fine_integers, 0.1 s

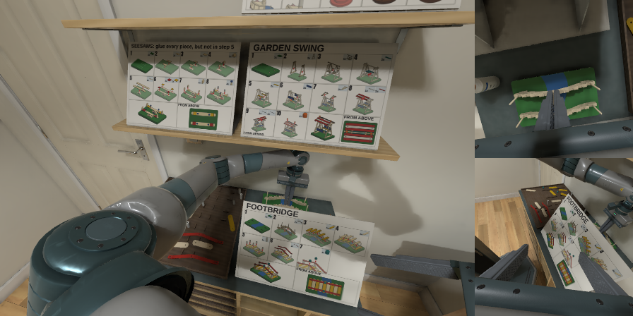R 393 -62 344, -1 71 -71, 100 1 0, 113. L 680 239 89, -8 -5 -100, -46 89 0, 3. Base. Head 42 36. Camera 121 58 747, 60 54 -59, 67 -74 0
39254,-6152,34374,-17523,-17636,-7222,11257,67993,23941,8945,7297,-29602,375,265,0,0,0,7320,6290

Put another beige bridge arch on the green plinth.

39283,-6135,34361,-17530,-17643,-7211,11257,67754,23817,8836,7371,-29904,262,9,8,-14,-4,7311,6292
